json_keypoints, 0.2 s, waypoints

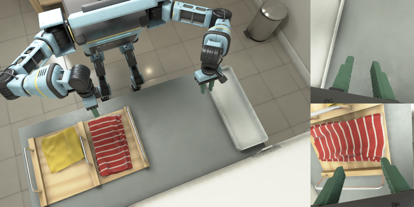R 473 -188 231, 25 0 -97, -97 1 -25, 60. L 555 323 205, 35 0 -94, -1 -100 0, 30. Base. Camera 870 -102 1205, -31 16 -94, 36 93 4
{"right": {"points": [443.1, -188.1, 347.4, 511.3, -188.6, 240.9, 433.7, -188.1, 221.3]}, "left": {"points": [513.4, 322.9, 317.5, 554.7, 298.0, 204.9, 555.0, 347.5, 204.9]}, "base": [0.0, 0.0, 0.000]}

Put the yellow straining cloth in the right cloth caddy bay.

{"right": {"points": [443.2, -189.2, 347.3, 511.4, -189.6, 240.7, 433.7, -189.0, 221.1]}, "left": {"points": [513.6, 321.6, 317.5, 554.9, 296.8, 204.9, 555.2, 346.3, 204.9]}, "base": [0.0, 25.8, 0.000]}
